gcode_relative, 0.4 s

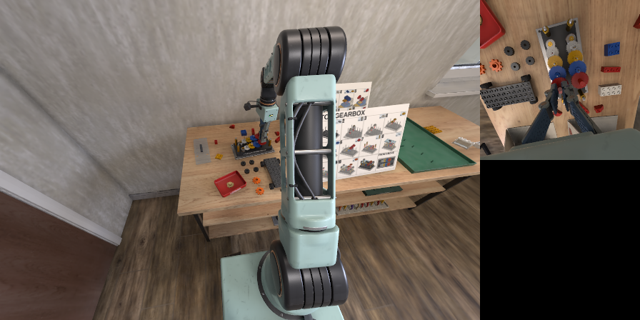R 586 -70 95, 0 0 -100, 99 15 0, 11. Base. Head -8 48. Camera -2 124 604, 66 -9 -74, -14 -99 0

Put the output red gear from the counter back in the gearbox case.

G91 G1 X0.1 Y0.3 Z-5.3 A0.0 B0.0 C0.0 S0.0
